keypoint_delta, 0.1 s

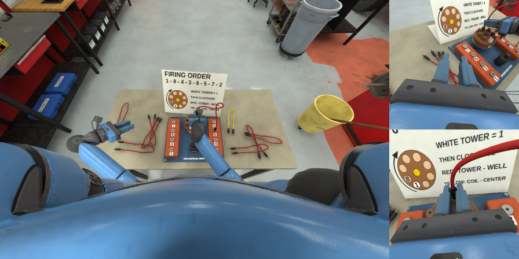R 14 692 473, 0 42 91, 100 0 0, 14. L -348 609 338, 61 44 65, 73 0 -68, 23. Base. Head 0 63. Camera 832, 0 89 45, 100 0 0

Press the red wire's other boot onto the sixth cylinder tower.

R499503503513501499486501499 L500500499 B500500500
